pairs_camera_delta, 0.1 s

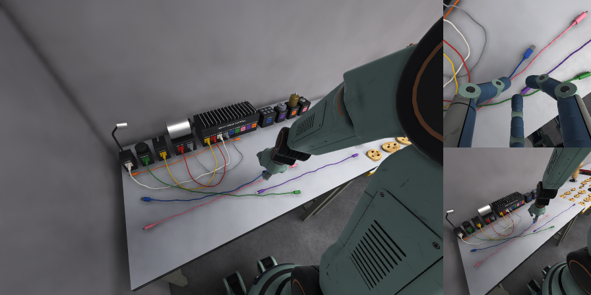R 172 77 663, -3 34 94, 65 72 -24, 24, tips 0 -19 147, 20 11 147, -16 10 147. Base. Camera 681, 0 -67 -75

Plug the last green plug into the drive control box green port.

position x=+44 y=+17 z=+1 rotation rx=-3.0 ry=+5.0 rz=+5.2 grip=-1 index index_x=+1 index_y=+0 index_z=+0 middle middle_x=+0 middle_y=+0 middle_z=+0 | base forward=+0 left=+0 turn_left=+0.0
